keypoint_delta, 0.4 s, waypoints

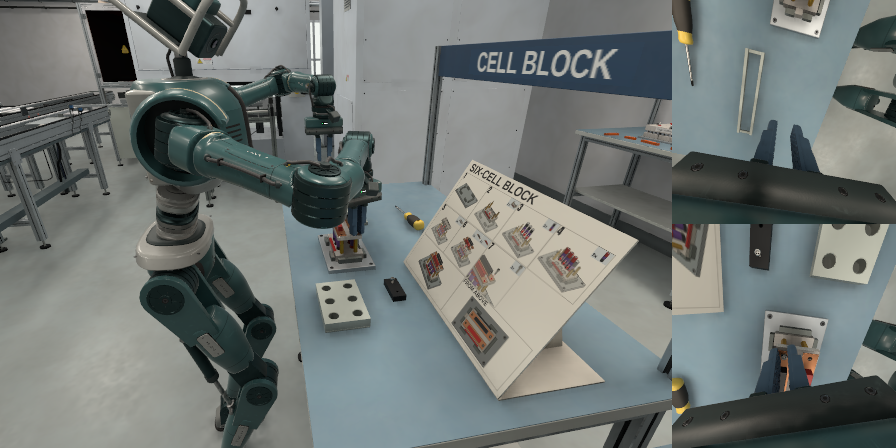R 50 388 813, 0 100 0, -85 0 -52, 12. L -39 283 1121, 0 100 0, -98 0 -18, 20. Base. Camera 484, 0 42 91, 100 1 0

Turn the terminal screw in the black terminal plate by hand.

R502500503479500502522500497 L500500500500501500500501500 B500500500
